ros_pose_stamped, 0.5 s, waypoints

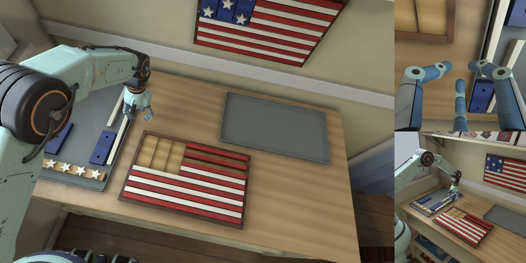R 590 -112 907, -4 2 -100, 47 88 -1, 32, tips 0 -24 146, 21 12 147, -21 12 147. Base. Camera 160 -308 1647, 47 -3 -88, 14 -99 10
pose: {position: {x: 0.5895, y: -0.1119, z: 0.9065}, orientation: {x: -0.243, y: -0.970, z: -0.002, w: 0.022}}
gripper: {position: 0.0321}
thumb: {thumb_x: 0.0000, thumb_y: -0.0242, thumb_z: 0.1461}
index: {index_x: 0.0206, index_y: 0.0118, index_z: 0.1470}
middle: {middle_x: -0.0208, middle_y: 0.0122, middle_z: 0.1467}
base: {forward: 0.0000, left: 0.0000, turn_left: 0.000}

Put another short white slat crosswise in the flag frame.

pose: {position: {x: 0.6550, y: 0.0027, z: 0.8888}, orientation: {x: -0.039, y: -0.999, z: -0.001, w: -0.002}}
thumb: {thumb_x: 0.0000, thumb_y: -0.0246, thumb_z: 0.1460}
index: {index_x: 0.0207, index_y: 0.0117, index_z: 0.1470}
middle: {middle_x: -0.0210, middle_y: 0.0122, middle_z: 0.1466}
base: {forward: 0.0001, left: 0.0001, turn_left: 0.000}
